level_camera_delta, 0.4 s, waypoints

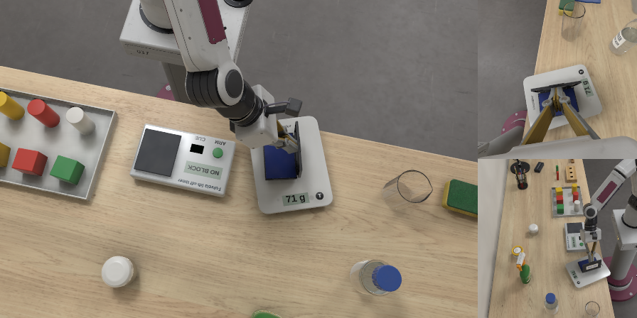R 115 805 260, 55 83 -10, 5 -14 -99, 0. Camera 903, 0 96 27, 100 0 0

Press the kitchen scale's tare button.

R517500501498502507501
